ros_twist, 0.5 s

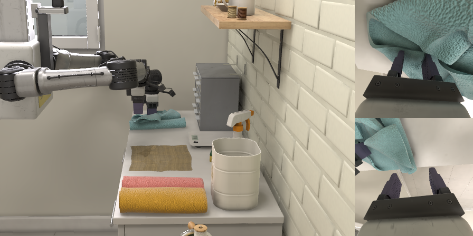R 450 99 931, 0 17 -99, 0 -99 -17, 66. L 501 301 840, 0 1 -100, 12 -99 -1, 43. Base. Camera 539 -1895 1481, 4 96 -29, 100 -3 1

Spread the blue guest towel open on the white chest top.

right_twist: {linear: {x: 0.000, y: 0.003, z: -0.001}, angular: {x: 0.00, y: 0.00, z: 0.00}}
right_gripper: {position: 0.066}
left_twist: {linear: {x: -0.001, y: 0.017, z: 0.006}, angular: {x: -0.56, y: -0.06, z: 0.00}}
left_gripper: {position: 0.031}
cmd_vel: {linear: {x: 0.000, y: 0.000}, angular: {z: 0.000}}
